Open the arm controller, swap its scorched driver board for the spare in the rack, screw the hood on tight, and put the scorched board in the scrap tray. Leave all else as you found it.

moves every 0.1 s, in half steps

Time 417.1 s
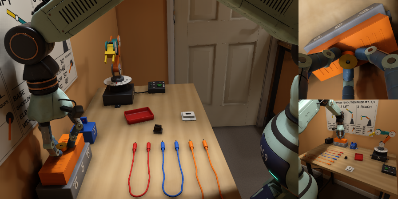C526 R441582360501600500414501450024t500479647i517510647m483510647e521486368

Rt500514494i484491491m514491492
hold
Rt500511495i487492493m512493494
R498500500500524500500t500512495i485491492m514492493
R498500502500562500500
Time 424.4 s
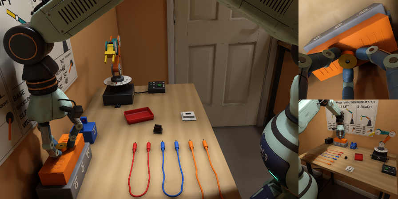C526 R441582360501600500414501449026t500479647i518511647m482510646e520486367

Rt500499500
Rt500505498i495497497m505498498
Rt500510497i491495495m508495496
Ri491495495
R500500502t500509496i490494495m509494495
hold
R500500502500524500500
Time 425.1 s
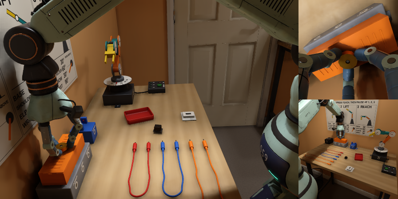C526 R441582360501600500414501450021t500481646i516510646m484509646e520486368

R500498502500562500500
R500498500500588500500
R500498500500594500500t500509496i489494494m509493495
R500498500500594500500t500510495i487493493m510492494
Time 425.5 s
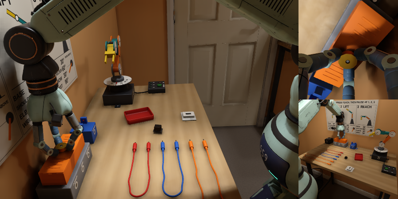C526 R441582360501600500400501505021t500480646i516509646m485510645e520486368

R500498500500594500500t500512495i485492492m512491493
R500498500500570500500m513491493
R500498500500530500500
R500498500500508500500t500510495i488493494m511493494
